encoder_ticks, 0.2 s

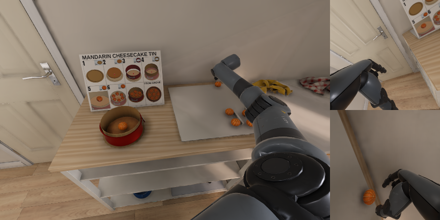R joints 41 65 -28 47 43 -41 -6, 650 -737 75, 3 -53 -85, 99 -12 11, 32, tips 17 13 123, 27 80 125, 6 43 75, -13 40 66. L joints 15 91 -10 119 71 -62 38, 562 381 154, 0 0 -100, -100 0 0, 66, tips 17 11 123, 28 -100 125, 6 -44 75, -13 -40 67. Torso joints 636. Base. Head -28 43. Camera 123 -39 516, 65 -34 -68, -47 -88 0
2509,2784,1731,2585,2542,1582,1977,32,17,13,123,27,80,125,6,43,75,-13,40,66,2214,3078,1932,3399,2853,1341,2480,66,17,11,123,28,-100,125,6,-44,75,-13,-40,67,636,0,0,2048,1729,2536

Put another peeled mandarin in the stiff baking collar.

2495,2765,1728,2568,2527,1612,1990,39,17,9,123,27,84,125,6,44,74,-13,40,66,2212,3079,1933,3399,2854,1341,2480,67,18,10,123,29,-103,124,6,-43,75,-13,-40,67,636,0,0,2048,1730,2537
